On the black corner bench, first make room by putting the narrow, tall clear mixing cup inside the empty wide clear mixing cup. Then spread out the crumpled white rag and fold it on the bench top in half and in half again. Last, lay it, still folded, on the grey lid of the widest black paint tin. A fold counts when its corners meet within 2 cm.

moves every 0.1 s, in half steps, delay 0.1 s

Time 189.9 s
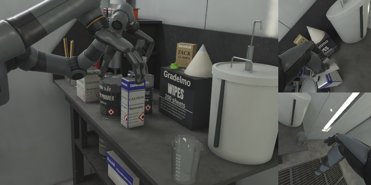C517 R489548450500600501597500474096t517487622i529606623m506607625r482607621e412529389 L506555566499600500413500451001t517472623i523454623m506454624r486457556e426571577

L451488597e416468566
L450490595e418472555
L451494592e433492536
R500500500 L453500587e453516518
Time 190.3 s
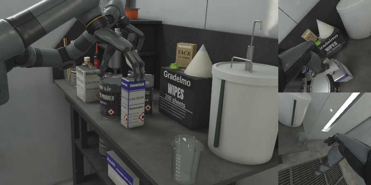C517 R488548450500600501597500474096t517487622i529606623m506607625r482607621e412529389 L496551587500600500413500451001t517472623i523454623m506454624r486457556e408564592

L457508573503498496500e464532508
L465516557506498490500e461546503
L470522543512500479500
R499500498 L472522533518500472500
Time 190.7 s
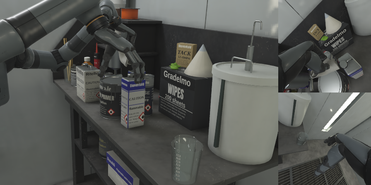C517 R488548451500600501597500474096t517487622i529606623m506607625r482607621e412529389 L487553603504600502413505451001t517472623i523454623m506454624r486457556e399570595

L470526530520500468500
L469530528519500466500
L469536528518500467500
L471538527518498467500
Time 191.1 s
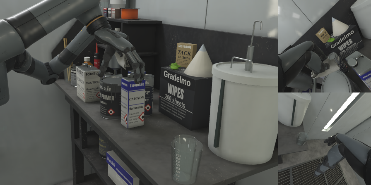C517 R488548450500600501597500474096t517487622i529606623m506607625r482607621e412529389 L481558611528595515417532454001t517472623i523454624m506454624r486457556e386587591

L474540528518498467500
L474538525518500469500
L474536524517500470500
L478530519514500473500
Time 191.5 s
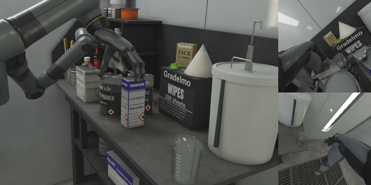C517 R488548451500600501597500474096t517487622i529606623m506607625r482607621e412529389 L476566617549583528428556459001t517471623i523454624m506454624r486457556e371602581

L489516510
L499506503503500496500
hold
hold
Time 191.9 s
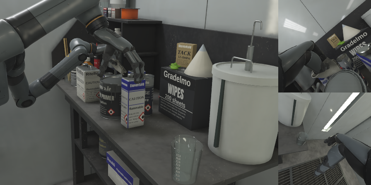C517 R488548450500600501597500474096t517487622i529606623m506607625r482607621e412529389 L473569620558574533435567463001t517471623i523454624m506454624r486457556e365608573

L500500500
hold
hold
hold
